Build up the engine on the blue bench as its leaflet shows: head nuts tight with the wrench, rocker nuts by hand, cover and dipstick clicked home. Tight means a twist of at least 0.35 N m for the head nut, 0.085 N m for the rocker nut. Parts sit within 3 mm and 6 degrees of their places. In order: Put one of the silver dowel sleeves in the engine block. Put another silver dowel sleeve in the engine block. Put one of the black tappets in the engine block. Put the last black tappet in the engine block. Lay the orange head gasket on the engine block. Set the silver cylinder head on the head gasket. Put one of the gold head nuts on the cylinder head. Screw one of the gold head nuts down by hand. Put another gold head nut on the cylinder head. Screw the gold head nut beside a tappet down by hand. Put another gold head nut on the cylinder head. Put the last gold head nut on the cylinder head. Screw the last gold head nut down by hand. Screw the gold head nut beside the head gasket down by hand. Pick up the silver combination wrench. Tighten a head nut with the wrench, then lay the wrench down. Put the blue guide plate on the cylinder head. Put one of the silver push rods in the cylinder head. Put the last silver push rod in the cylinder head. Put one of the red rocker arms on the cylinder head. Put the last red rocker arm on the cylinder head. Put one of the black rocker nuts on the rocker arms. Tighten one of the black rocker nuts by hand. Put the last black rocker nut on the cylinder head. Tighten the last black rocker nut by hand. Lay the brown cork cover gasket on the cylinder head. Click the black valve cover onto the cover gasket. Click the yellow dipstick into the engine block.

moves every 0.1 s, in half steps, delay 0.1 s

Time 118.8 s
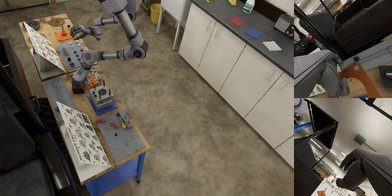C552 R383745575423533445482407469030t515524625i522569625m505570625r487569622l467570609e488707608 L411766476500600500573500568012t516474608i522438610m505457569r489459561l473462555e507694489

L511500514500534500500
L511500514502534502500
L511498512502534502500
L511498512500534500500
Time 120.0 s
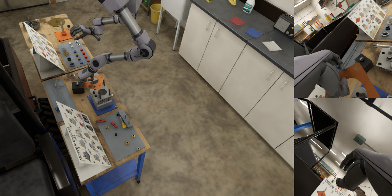C552 R383745575423533445482407469030t515524625i522569625m505570625r487569622l467570609e488707608 L420767484500600501600500502012t516474609i522438610m505457569r489459561l473462555e517684478

L522500508502534498500
L520502508502534500500
L520502508502534500500
L520502506502532498500
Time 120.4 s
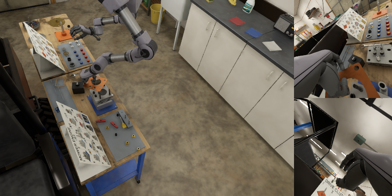C552 R383745575423533445482407469030t515524625i522569625m505570625r487569622l467570609e488707608 L424767486501600501597500478012t516474609i522438610m505457569r489459561l473462555e518680472

L518502506502532498500
L520502506502534498500
L520502506502534500500
L522502506502536500500
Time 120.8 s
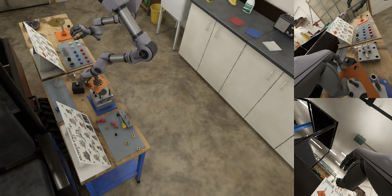C552 R383745575423533445482407469030t515524625i522569625m505570625r487569622l467570609e488707608 L428768487502600502590499455012t516474609i522438610m505457569r489459561l473462555e517677465

L520502506502534500500
L520500508502534498500
L520500508502534498500
L520502506502534498500
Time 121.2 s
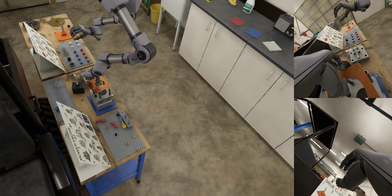C552 R383745575423533445482407469030t515524625i522569625m505570625r487569622l467570609e488707608 L433768489503600502576499435012t516474609i522438610m505457569r489459561l473462555e515675458

L519508504502530498500
L515516505502526498500
L509522504502516500500
L505524503502508500500
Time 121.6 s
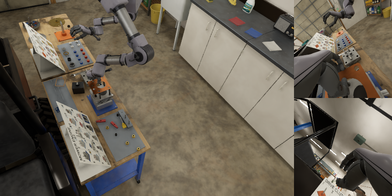C552 R383745575423533445482407469030t515524625i522569625m505570625r487569622l467570609e488707608 L436771490504600502561499421012t516474609i522438610m505457569r489459561l473462555e511674454

L502516500
hold
hold
Lt500497498i500504498
